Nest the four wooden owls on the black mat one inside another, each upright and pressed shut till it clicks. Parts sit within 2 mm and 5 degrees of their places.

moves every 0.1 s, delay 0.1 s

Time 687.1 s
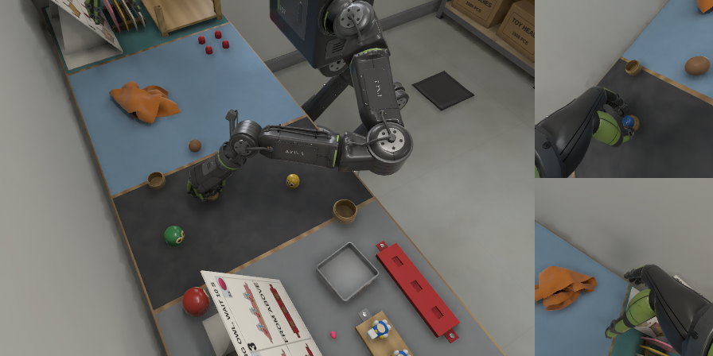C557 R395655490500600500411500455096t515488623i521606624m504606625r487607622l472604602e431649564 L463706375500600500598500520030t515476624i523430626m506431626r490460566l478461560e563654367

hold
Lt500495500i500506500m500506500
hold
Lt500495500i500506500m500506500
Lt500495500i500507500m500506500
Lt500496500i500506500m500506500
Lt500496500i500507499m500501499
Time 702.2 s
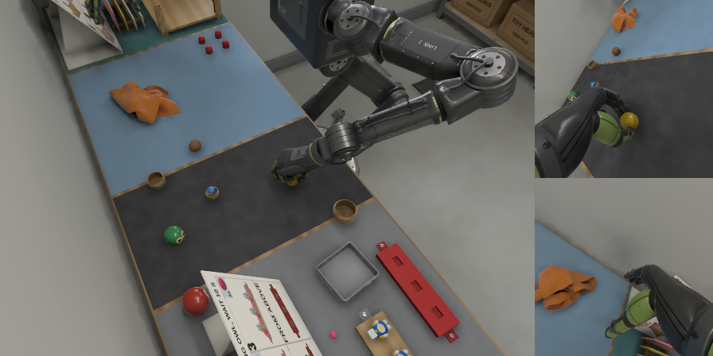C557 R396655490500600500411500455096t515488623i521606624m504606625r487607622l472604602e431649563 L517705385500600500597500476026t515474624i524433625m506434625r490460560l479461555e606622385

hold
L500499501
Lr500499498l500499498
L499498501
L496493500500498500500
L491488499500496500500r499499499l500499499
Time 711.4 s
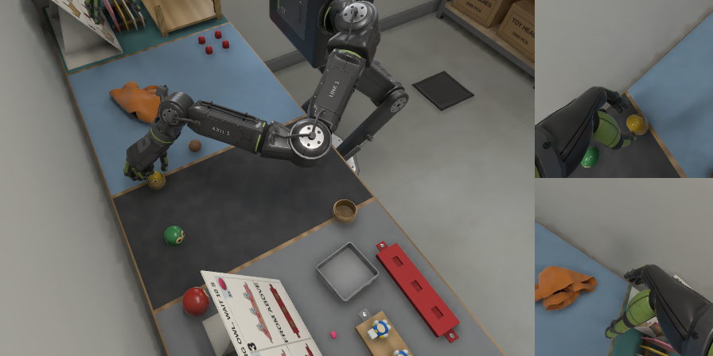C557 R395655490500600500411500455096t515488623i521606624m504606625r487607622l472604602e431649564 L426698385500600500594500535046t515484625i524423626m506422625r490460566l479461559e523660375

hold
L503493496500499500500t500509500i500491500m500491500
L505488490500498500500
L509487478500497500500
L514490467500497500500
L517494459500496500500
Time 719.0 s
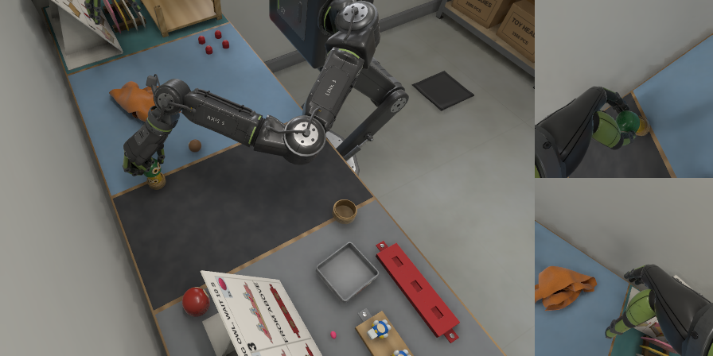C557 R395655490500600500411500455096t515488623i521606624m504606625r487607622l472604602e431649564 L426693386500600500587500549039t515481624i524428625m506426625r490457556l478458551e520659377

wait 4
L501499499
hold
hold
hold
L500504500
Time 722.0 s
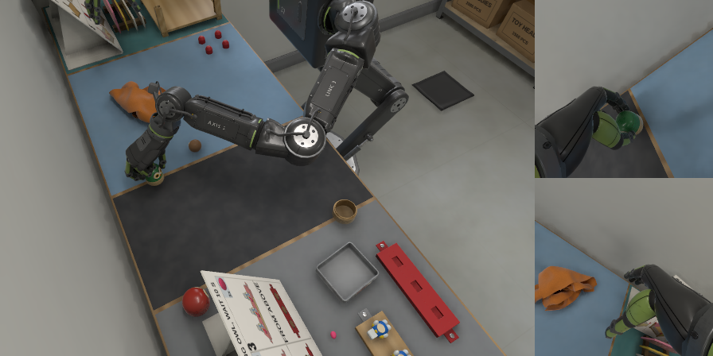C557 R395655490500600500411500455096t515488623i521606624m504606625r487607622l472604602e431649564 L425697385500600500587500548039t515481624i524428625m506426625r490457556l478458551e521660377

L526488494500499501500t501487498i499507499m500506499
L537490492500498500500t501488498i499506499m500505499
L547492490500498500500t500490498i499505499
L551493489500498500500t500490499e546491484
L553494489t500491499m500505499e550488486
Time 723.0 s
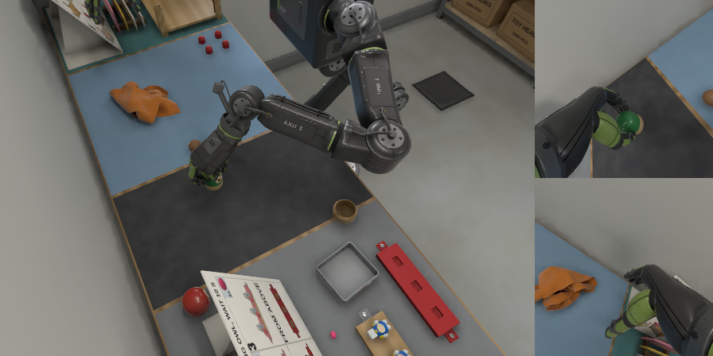C557 R395655490500600500411500455096t515488623i521606624m504606625r487607622l472604602e431649564 L469690376500600499585501553040t515482624i524428625m506426625r490457556l478458551e563651366

L552496491t500492499r500500501
L551497490500498499500
L551497490
L552496491500499500500e551460532
L552496491500498500500e547463537
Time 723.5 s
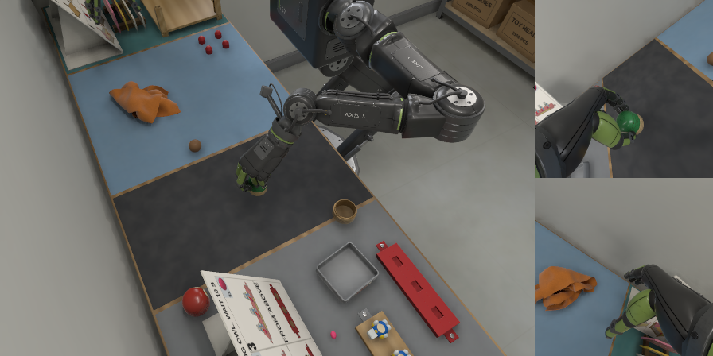C557 R396655490500600500411500455096t515488623i521606624m504606625r487607622l472604602e431649564 L497688371500600500583500556040t515482624i524428625m506426625r490458557l478458552e594632375

L550497491
L550497491501498499500
L551497491
L551498491500499500500
L550500490500498500500e520479542
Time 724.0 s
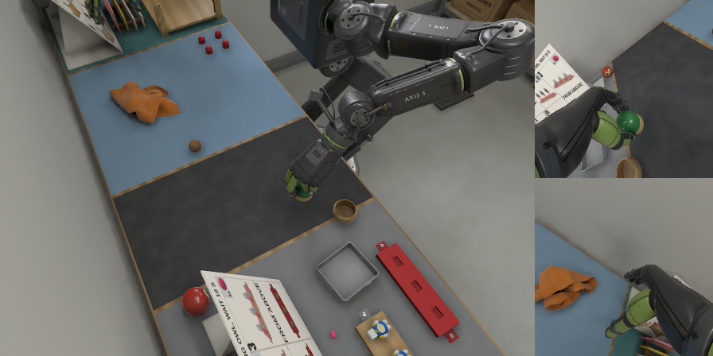C557 R396655490500600500411500455096t515488623i521606624m504606625r487607622l472604602e431649563 L525687366500600500581500558040t515482624i524428625m506426625r490458557l478458552e615613397

L547502491500498500500e516486535
L541504492500498500500e513493528
L529506493
L517507496
L507504499500500499500
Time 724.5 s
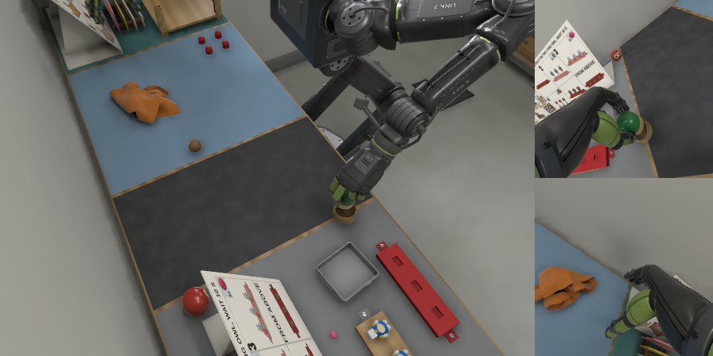C557 R396655490500600500411500455096t515488623i521606624m504606625r487607622l472604602e431649564 L548689361499600500579501561040t515482624i524428625m506426625r490458557l478458552e623607414

L502501500
hold
L499499500
hold
hold
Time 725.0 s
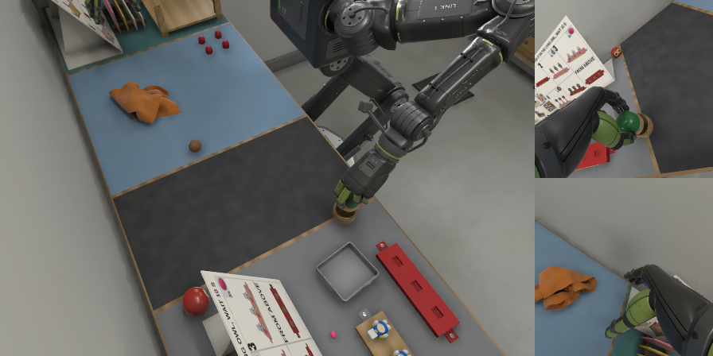C557 R396655490500600500411500455096t515488623i521606624m504606625r487607622l472604602e431649563 L550690361500600500579500561040t515482624i524428625m506426625r490458557l478458552e623607415

hold
hold
L499499501
hold
L499499501
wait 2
L499504500
L498510499
L498512499
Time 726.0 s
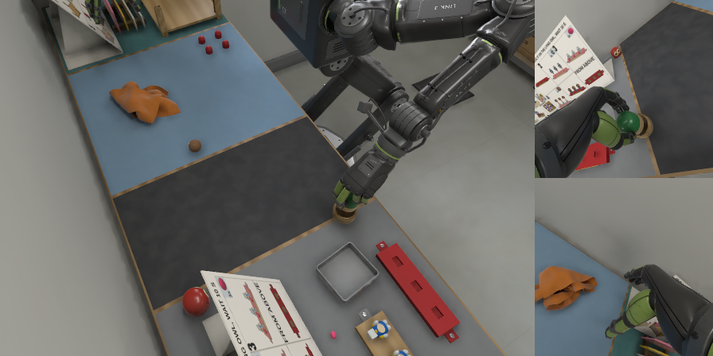C557 R396655490500600500411500455096t515488623i521606624m504606625r487607622l472604602e431649563 L549691361500600500579500561040t515482624i524428625m506426625r490458557l478458552e623607414

L499512500
L501517501
L500521501
L499516501
L498507501
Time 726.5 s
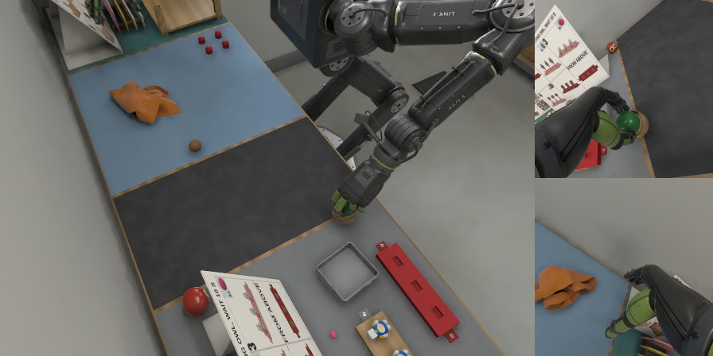C557 R396655490500600500411500455096t515488623i521606624m504606625r487607622l472604602e431649563 L549700361500600500579500561040t515482624i524428625m506426625r490458557l478458552e621610409

L499502500
L499501501
hold
hold
Lt499494499i500502500m500502499
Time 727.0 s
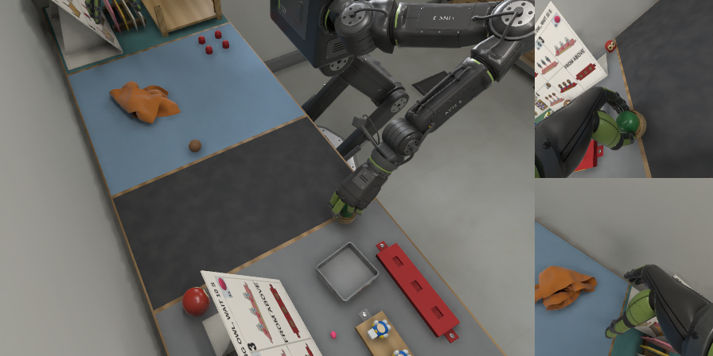C557 R396655490500600500411500455096t515488623i521606624m504606625r487607622l472604602e431649563 L549702361500600500579500561040t515483624i524428625m506426625r490458557l478458552e622612408

Lt500498500i500501500m500501500
Lt500501500i500499500m500499500
Lt500503500i500497500m500497500
Lt500505500i500495500m500495500
Lt500508500i500490500m500491500r500500503l501502503
Lt500505500m500493500r500500504l500501503
Lt500502500m500496500r500500504l501502505
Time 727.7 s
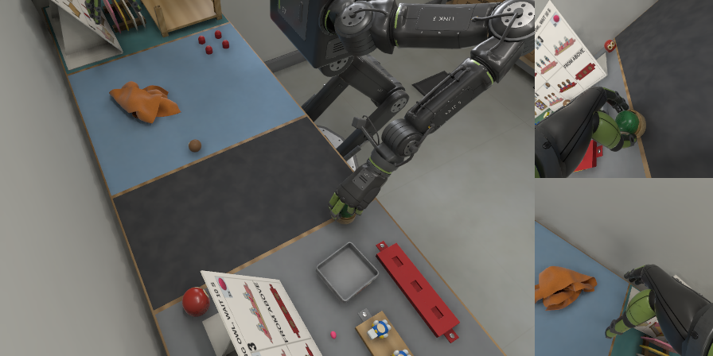C557 R396655490500600500411500455096t515488623i521606624m504606625r487607622l472604602e431649564 L549703361500600500579500561051t515488624i524422625m506421625r490458558l478459552e622612408

Lr500500503l500500503
Lr500503504l500500503
L500496501r500502504l500500502
L500484501
L500473502
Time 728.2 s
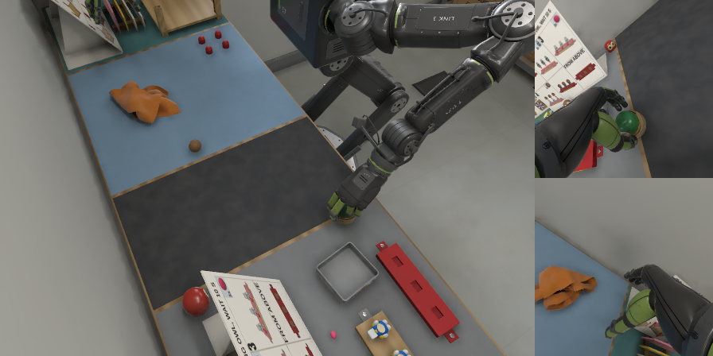C557 R396655490500600500411500455096t515488623i521606624m504606625r487607622l472604602e431649563 L549702361500600500579500561058t515490624i524417625m506417625r490460564l478460558e622612408

L500479502r500500501l501500501
hold
hold
Ll500501501
L499499500
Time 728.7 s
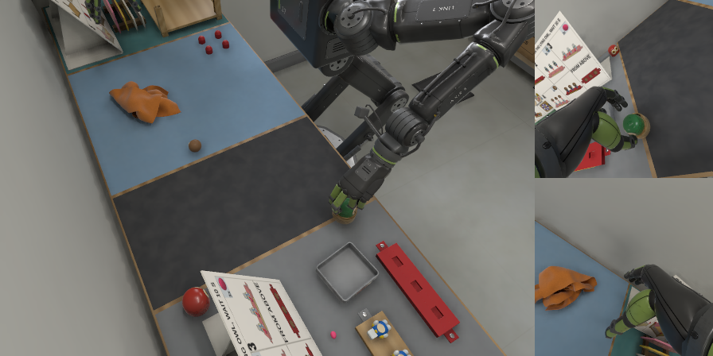C557 R396655490500600500411500455096t515488623i521606624m504606625r487607622l472604602e431649563 L549695361500600500579500561058t515490624i524417625m506417625r490460566l479460559e621606411

hold
L500501500t501497500i500502500m500501500
L502506499t501492500i500504500m500503500r500500497l501500498
L502511498t500497500i500502500m500501500r501500500l501500500
L500516499t500501500i500499500
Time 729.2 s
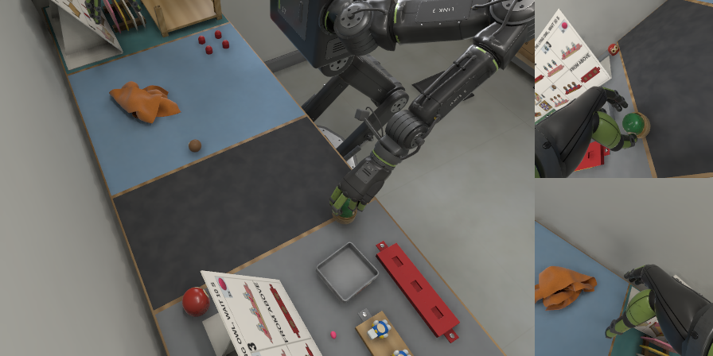C557 R396655490500600500411500455096t515488623i521606624m504606625r487607622l472604602e431649563 L549697360500600500579500561052t515486624i524419625m506418625r490460565l479461559e621606410

L499515500i500498500r500500501l500500501
L500509500i500499500
L500503500
L500500501
hold
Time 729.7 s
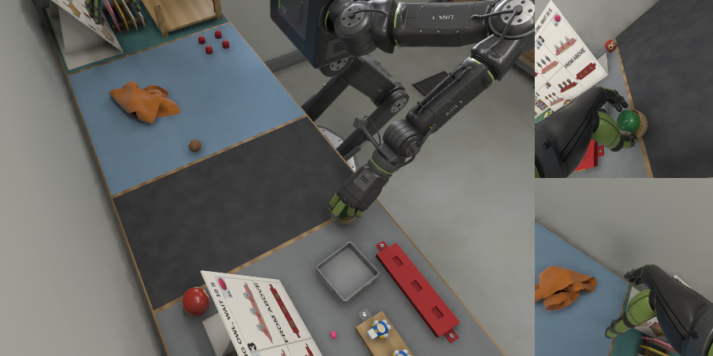C557 R396655490500600500411500455096t515488623i521606624m504606625r487607622l472604602e431649563 L549702360500600500579500561055t515488624i524418625m506418625r490460566l479461560e621610407

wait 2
Lt500495500i500505500m500505500
hold
Lt500495500i500505500m500505500
Lt500496500i500505500m500505500
Lt500496500i500505500m500505500
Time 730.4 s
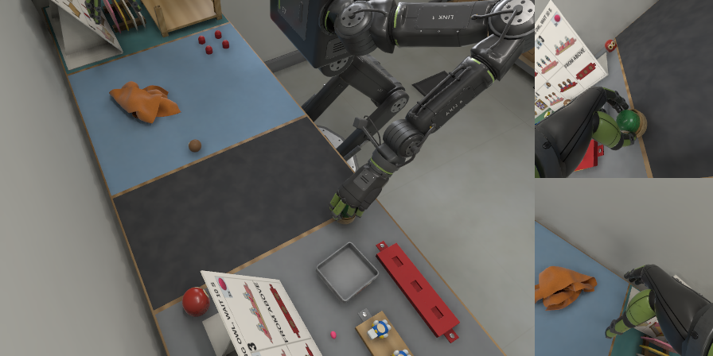C557 R396655490500600500411500455096t515488623i521606624m504606625r487607622l472604602e431649563 L549702360500600500579500561045t515483624i524423625m506423625r490460566l479461560e621610407

Lt500496500i500505500m500505500
Lt500499500i499500500m500501500
Lt500495499i499501500m500501499r500500499l500500499
Lt501492499i499502500m500502499r500500497l500500497
Ll501500497
Li500505499m500504499r500500497
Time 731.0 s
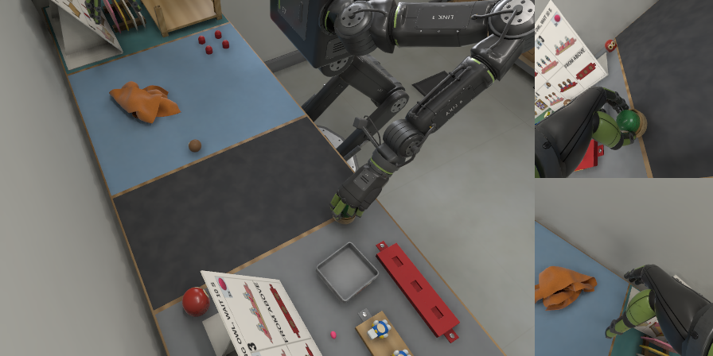C557 R396655490500600500411500455096t515488623i521606624m504606625r487607622l472604602e431649563 L549702360500600500579500561042t515482624i523425626m506425625r490460565l479461559e621610407

Lt500493499r500500497l501499497
hold
Lr500500497
Lr500499498l500499498
hold
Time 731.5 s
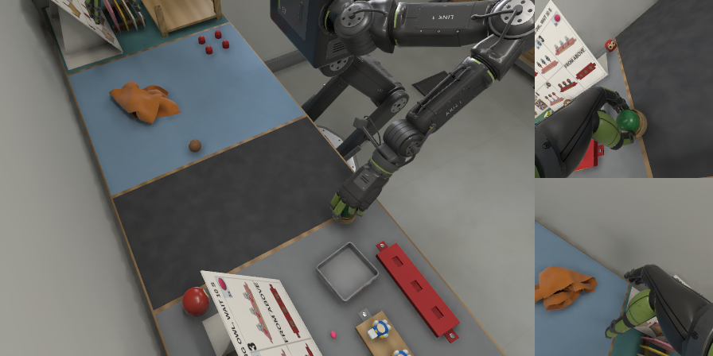C557 R396655490500600500411500455096t515488623i521606624m504606625r487607622l472604602e431649563 L549702360500600500579500561041t515482624i524426625m506426625r490460560l479460554e621610407

hold
L499498501r500499498l500499499
L500497501
hold
L499499500
L499501501
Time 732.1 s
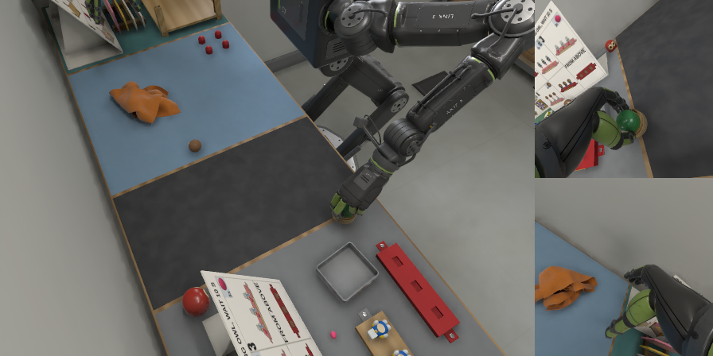C557 R396655490500600500411500455096t515488623i521606624m504606625r487607622l472604602e431649563 L549702360500600500579500561041t515482624i524426625m506426625r490459558l479459552e621610408

L500502501
L500502501
L500501501
hold
hold
Lt501496500i500502500m500502500
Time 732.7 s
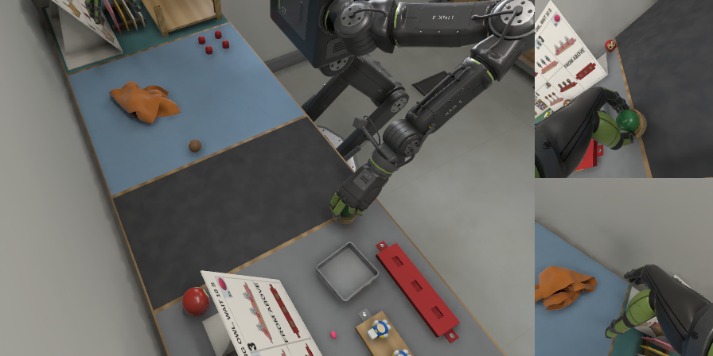C557 R396655490500600500411500455096t515488623i521606624m504606625r487607622l472604602e431649563 L549703360500600500579500561041t515482624i524426625m506426625r490459557l479459552e621611407

Lt501500500i500501500m500501500
Lt500502500i500498500m500498500
Lt500504500i500496500m500495500
Lt500508500i500491500m500491500r500500502l500501502
Lt500507500m500489501r500502503l500500503
Lt500504500m500490501r500501506l500502505
Lm500497500
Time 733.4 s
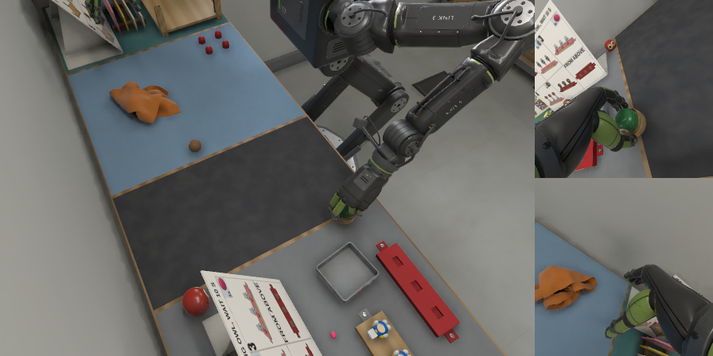C557 R396655490500600500411500455096t515488623i521606624m504606625r487607622l472604602e431649563 L549703360500600500579500561056t515489624i524418625m506418625r490459559l478459554e621611407

L499491501m500501500r500500504
L500475501l500500502e498483511
L500473502m500502500r500500502e499482513
L499485502e499490507
Ll501500501
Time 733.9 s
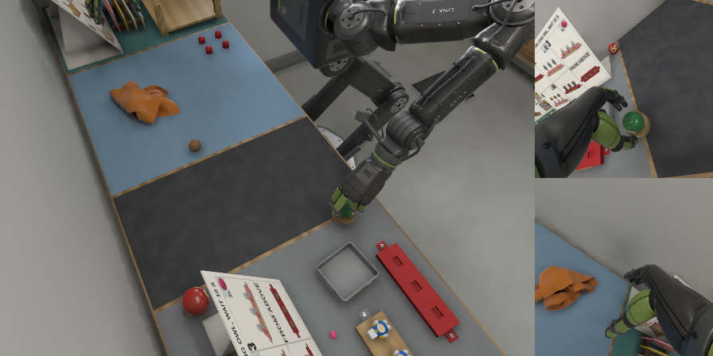C557 R396655490500600500411500455096t515488623i521606624m504606625r487607622l472604602e431649563 L549696361500600500579500561059t515490624i524417625m506416625r490460565l478461558e620606411

hold
hold
hold
L499503499t500499500i500501500
L499508498t500495500i500503500m500502500r500500499l500500499
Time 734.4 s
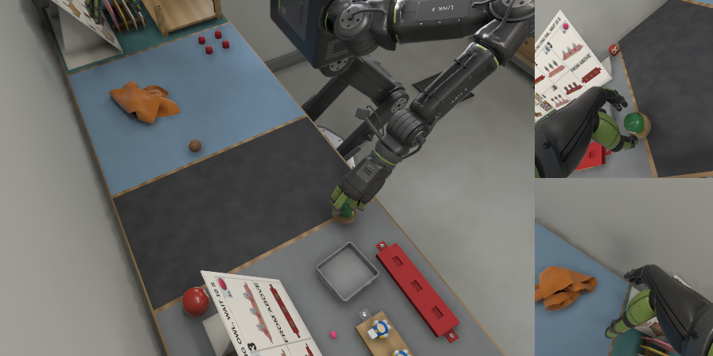C557 R396655490500600500411500455096t515488623i521606624m504606625r487607622l472604602e431649563 L549695361500600500579500561059t515490624i524417625m506417625r490460566l479461559e620605411

L499514498t500499500i500501500m500500501r500500501l500501500
L499517500t500495500i500503500m500503500r500500499
L500512500t500501500i499500500m500501500r500500501l500500501
L500505500
L500501501i500499500
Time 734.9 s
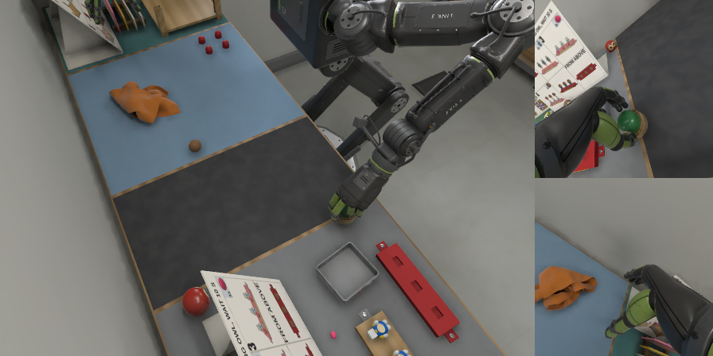C557 R396655490500600500411500455096t515488623i521606624m504606625r487607622l472604602e431649563 L549702360500600500579500561052t515486625i524419625m506419625r490460565l479461559e620609407

hold
hold
hold
Lt500495500i500505500m500505500
hold
Lt500495500i500505500m500505500
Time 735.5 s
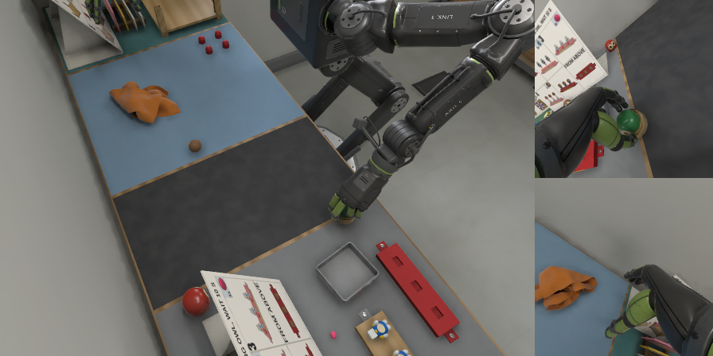C557 R396655490500600500411500455096t515488623i521606624m504606625r487607622l472604602e431649563 L549703360500600500579500561051t515486625i524421625m506421625r490460566l479461560e620609407

Lt500496500i500505500m500505500
Lt500496500i500505500m500505500
Lt500496500i500505500m500505500
Lt500499500i500501500m500501500
Lt501494499i500502499m500502499r500500499l500500499
Lt501492499m500502499r500500497l500500497
